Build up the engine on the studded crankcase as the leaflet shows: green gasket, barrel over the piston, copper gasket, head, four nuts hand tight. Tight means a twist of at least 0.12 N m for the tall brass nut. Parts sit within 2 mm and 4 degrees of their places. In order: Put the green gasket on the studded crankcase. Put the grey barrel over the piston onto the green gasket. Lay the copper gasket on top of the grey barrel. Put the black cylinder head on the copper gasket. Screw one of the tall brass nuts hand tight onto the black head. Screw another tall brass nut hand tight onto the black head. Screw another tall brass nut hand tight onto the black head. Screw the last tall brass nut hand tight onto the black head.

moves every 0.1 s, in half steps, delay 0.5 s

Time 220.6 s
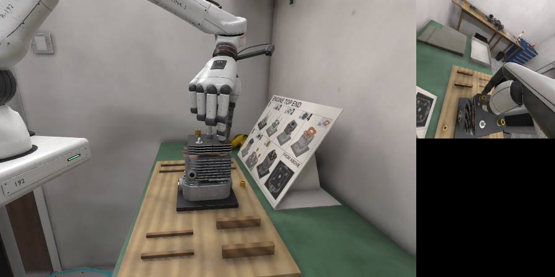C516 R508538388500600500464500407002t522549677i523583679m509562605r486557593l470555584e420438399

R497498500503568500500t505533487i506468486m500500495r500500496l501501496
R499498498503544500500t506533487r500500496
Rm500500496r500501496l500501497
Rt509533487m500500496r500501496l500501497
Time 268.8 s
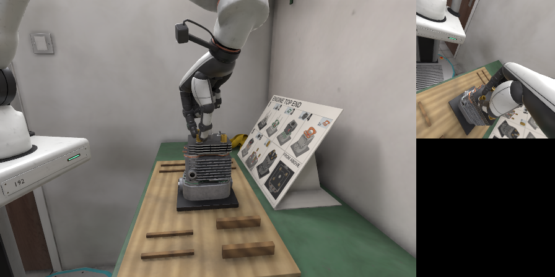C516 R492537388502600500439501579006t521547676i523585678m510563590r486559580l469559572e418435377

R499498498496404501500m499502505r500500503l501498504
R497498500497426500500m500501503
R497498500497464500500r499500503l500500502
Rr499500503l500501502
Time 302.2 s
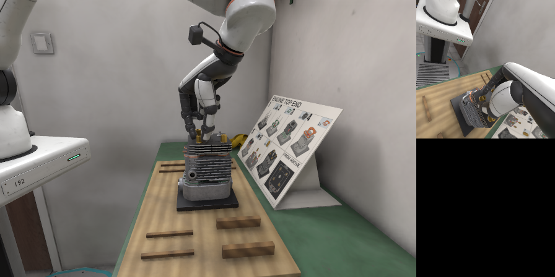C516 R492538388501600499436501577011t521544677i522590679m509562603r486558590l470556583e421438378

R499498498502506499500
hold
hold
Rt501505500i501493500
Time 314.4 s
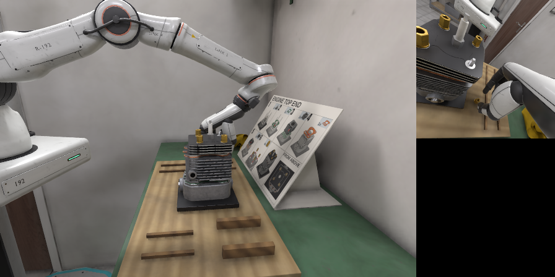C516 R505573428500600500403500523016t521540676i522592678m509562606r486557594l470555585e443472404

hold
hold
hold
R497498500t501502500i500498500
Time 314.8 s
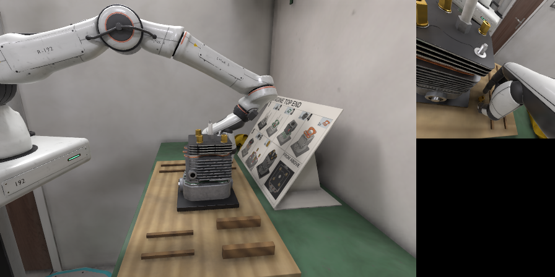C516 R505580428500600500403500526016t521540676i522592678m509562606r486557594l470555585e445476404

Rt500504500i500496500
Ri500496500
Rt500503500i500495500
Rt500503500i500495500
Ri500495500
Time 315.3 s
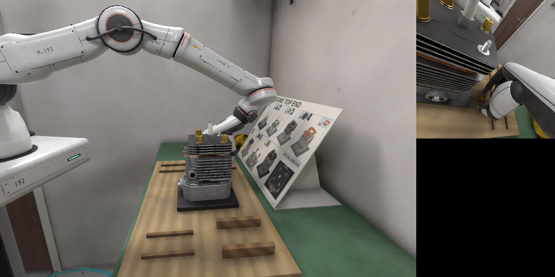C516 R505580428500600500403500526016t521540676i522592678m509562606r486557594l470555585e445476403

Rt500503500i500495500
Rt500503500i501495500
Rt500503500i501495500
Rt500503500
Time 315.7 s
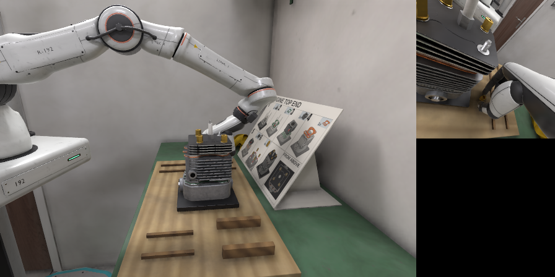C516 R505580428500600500403500526008t521545676i522586678m509562605r486557594l470555585e445476404

Rt501504499i501495498m500500499r500500499l500500499
Rt501509497i501490496m500500496r500500496l500500496
Rt502514496i502486495m500499495l501500496
Rm500500495r500500496l501501496
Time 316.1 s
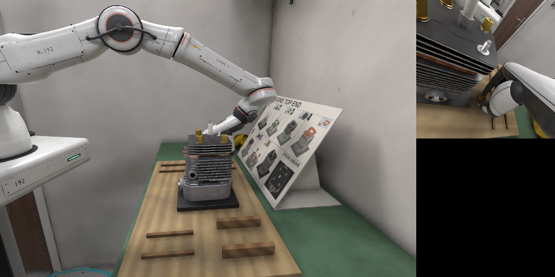C516 R505580428500600500403500526003t521547676i523581678m509562605r486557594l470555585e445476404

R499494498t502514496m500500495r500500496l501501496
R499478498i502487495m500500496r499500496
R497458500m500500496r499501496l500501497
R497450500m500500496r500501496l500501497
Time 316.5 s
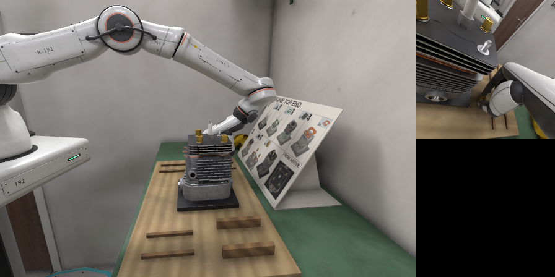C516 R505580428500600500403500526001t521548676i523579678m509562603r486557591l470556582e445476404

R496452498
R496472498m500500496r500501496l500501497
Rm500500496l500501497
hold
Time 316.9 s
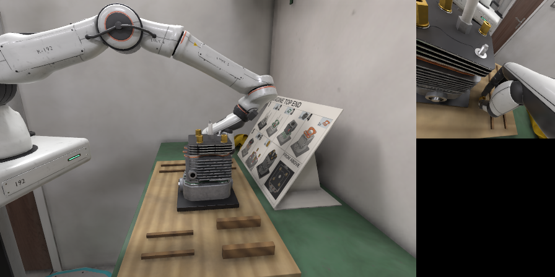C516 R505578428501600500403501526000t521549676i523578678m509562597r486557586l470557578e445475403

Rm500501497r499502498l500501498
R499494498
R499474498499496498500
R499452498499492498500
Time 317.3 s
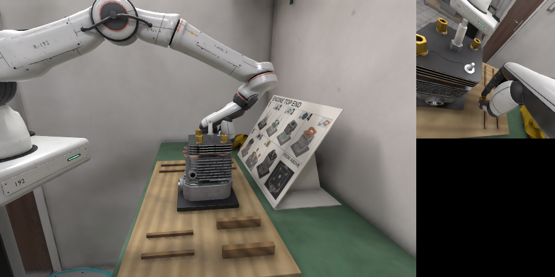C516 R505570428501600500403501526001t521549676i523578678m509562593r486558582l469558574e443470403

R497428500500488500500
R497414497498486501500
R497404490498484501500
R498408479500482503500
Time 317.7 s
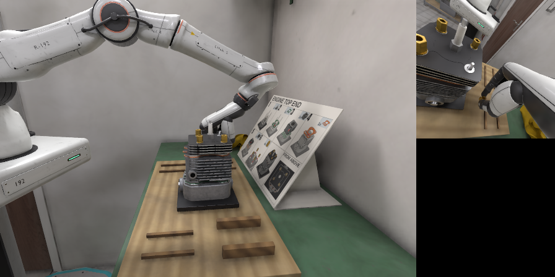C516 R505568428501600500403501525001t521549676i523578678m509564590r486560580l469559572e443470403

R499420456501478502500
R499432433498476501500
R498448418498476501500
R500462419498478501500
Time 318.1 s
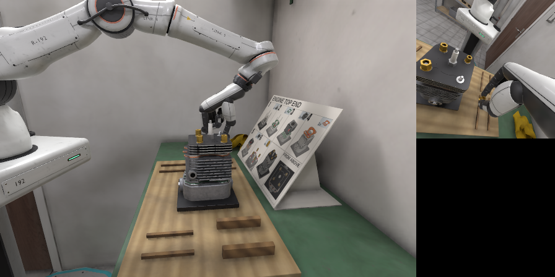C516 R505553428501600500401501516001t521549676i523578678m509564590r486560580l469559572e440465404

R499480433498482501500
R497496453498486501500
R497502474
hold
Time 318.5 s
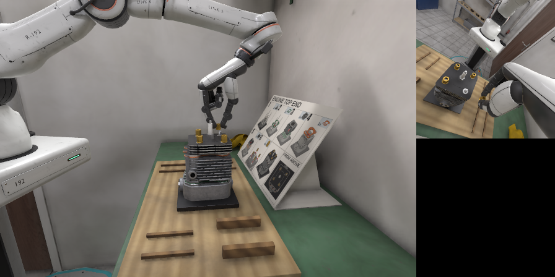C516 R506535415501600501400501497001t521549676i523578678m509564589r486560580l469559572e437458400

hold
hold
hold
Rt503514496i502488496r500502499
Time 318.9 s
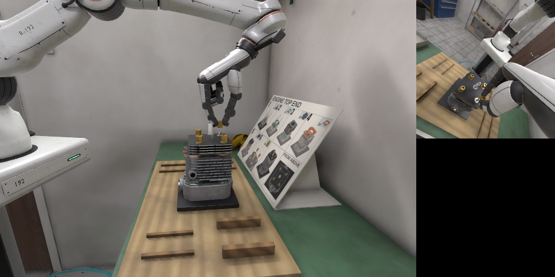C516 R506533405501600501401501487001t521549676i523578678m509564589r486560580l469559572e436456398

R497502497
R497508497
R497512497498500501500
R497512500
R497512500
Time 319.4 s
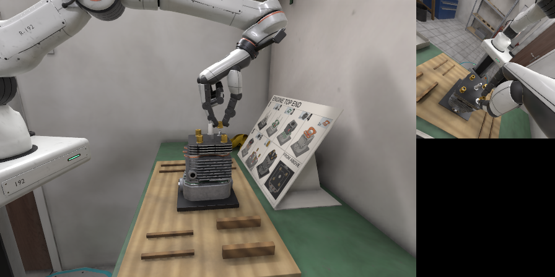C516 R506533405500600500401500487001t521549676i523578678m509564589r486560580l469559572e436456397

R497510497
R497506497
hold
hold
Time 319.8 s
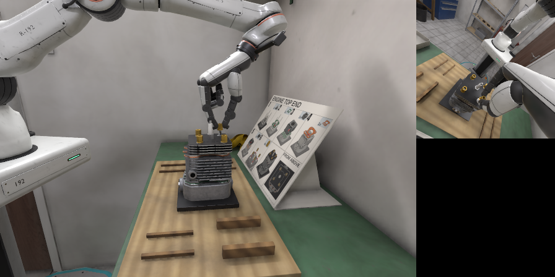C516 R506535405500600499401500487001t521549676i523579678m509564589r486561579l469559572e437457397

R496500498502510499500
R497502500502528499500
R497502500500556500500
R497500500500582500500
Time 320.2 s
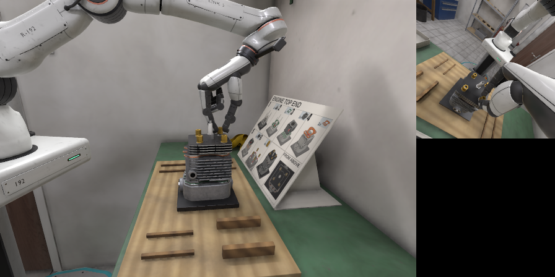C516 R506537405500600499401500487001t521549676i523579678m509564589r486561579l469559572e437458398

R497500500502596499500
R497500500502596499500
R497498500504596499500
R497498500503596497500
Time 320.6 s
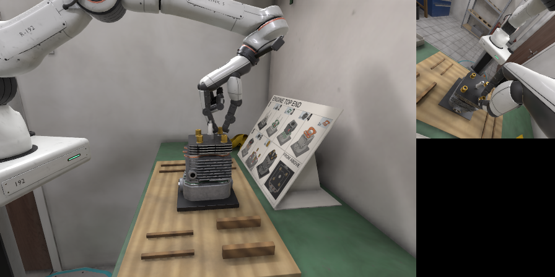C516 R506537405500600499400500502001t521549676i523579678m509564589r486561579l469559572e438458395

R499498498503596497500
R499498498503596497500t505514496
R499498498502596496500
R497498497502592496500
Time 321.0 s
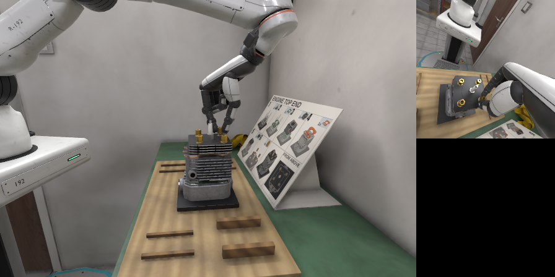C516 R506537405500600498419501559001t521549676i523578678m509564589r486561579l469559572e435452388

R497498497502556496500
hold
R496498498500502497500
hold
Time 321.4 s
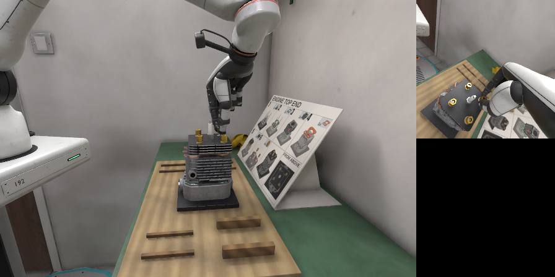C516 R507537405499600499478501598001t521549676i523578678m509564589r486561579l469559572e422439381

Rt503511497i501491497
R496498498499498498500t501503499i500497499
R496500498499494498500t500499500i500501500
R497500500500484500500t500498500i500501500
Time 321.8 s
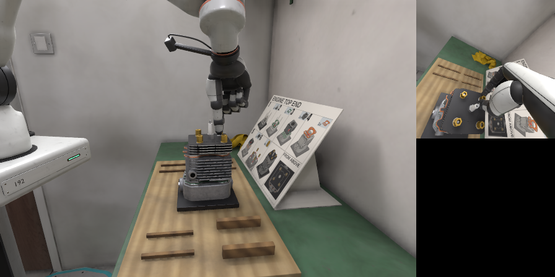C516 R507537405500600500522501598001t522549676i523579678m509564589r486561579l469559572e411430381

R499498498500468500500t500498500i500501500
R499498498500440500500t500497500i500502500
R496498498500416500500t500496500i499503499
R497500497500404503500t500497500i499503499
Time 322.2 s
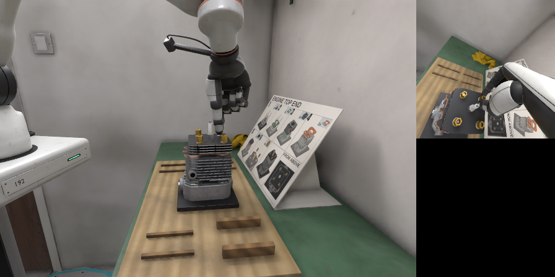C516 R507537405501600499521501598001t521549676i523580678m509564589r486561579l469559572e410430381

R497500497498402504500t501500500
R499500498497398503500t500502500i499504500m500500503r500499502l500499502
R497500500497396503500m500499507r500498506l500499504
R497500500497396503500t500500501m500499505r500495507l501497508
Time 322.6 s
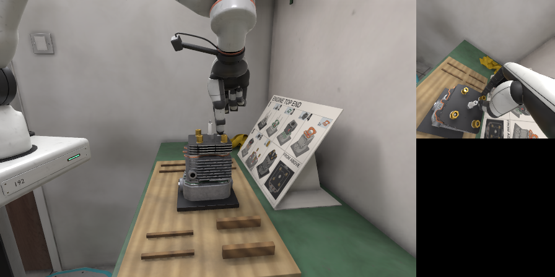C516 R507537405502600499486501599006t521546676i523582678m509564589r486561579l469559572e421437381

R499500498497398503500m500499509r500498508l501498505
R499500498497402503500m500501506
R497500500496408501500m499501506r500501505l501500502
R494498500496432501500m499500503r500499504
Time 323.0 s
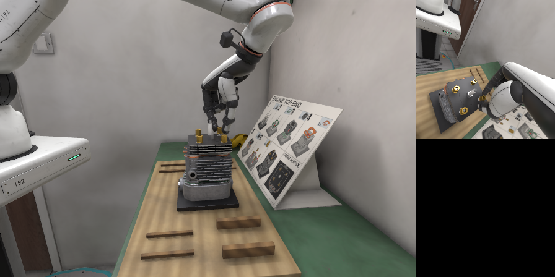C516 R507537405502600500422501563009t522545676i522586678m509563591r486561580l468559573e434452388

R494496500497468500500m499500503r500500503l500500502
Rm500500503r500500503l500500502
Rm500500503r500500502l500500502
Rt500502499i500501500l501499503
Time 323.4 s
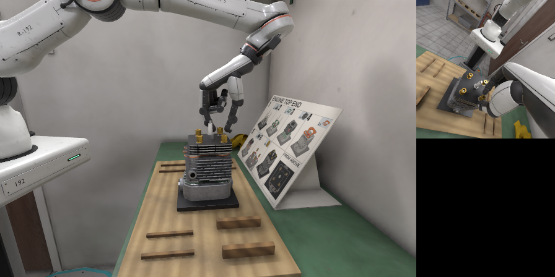C516 R507537405501600501400501501009t521545677i522588678m509562600r486558588l469556579e438458395

Rt500506500i500496501
R499496498500502500500t500506500l501499502
R499498498500506500500i501495500
R497498497500512500500t500503499i501496499
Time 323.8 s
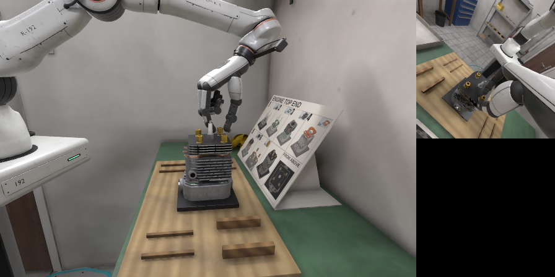C516 R506537405501600500405501470010t521545677i522588678m509562604r486558593l469556582e436456400

R497498497500538500500t500502499
R497500500500572500500i500499500
R496500498502596499500
R496498498503604500500t501506499i500495499m500500499r500500498l500501499
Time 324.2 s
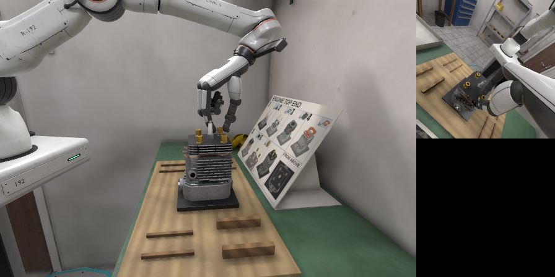C516 R507537405501600499404500472003t521549677i522585679m509562605r486557594l470555584e436457400

R496496498503608500500t502510497i501491497m500499495r500500496l501500496
R496496498504606499500t502512497i501491497r500500496l501501496
R496496498503608497500t502509498i501494498m500500495r500500496l501501496
R497496497503606497500t502508498i500496499m500500495r500500496l501501496
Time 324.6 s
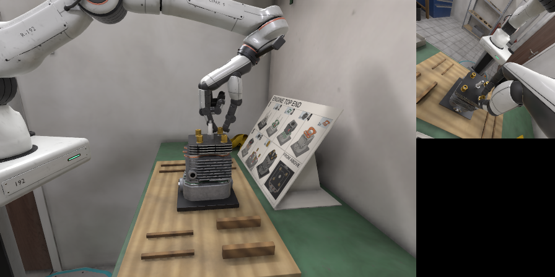C516 R507537405501600498400501509002t521550677i523583678m509562605r486557594l470555585e438457394

R497496497503602495500i501497499r500500496
R497496497502602496500t503506498m500500496r500501496l500501497
R497496497502586496500t502504499i500498499m500500496r499501497l500501497
R497496497500546494500r499502498l500501499
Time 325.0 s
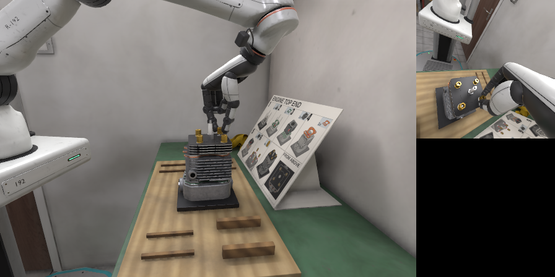C516 R507537405499600498430501572000t520549677i523581678m509562601r486557591l470556581e433450386

R496496498t502506499i500496499m500500499
R497496500500500497500t502508498i501493498m500501498r500502498l500500499
Ri501492498m500501497r500501497l500501498
Ri501493498r500501497l500501497
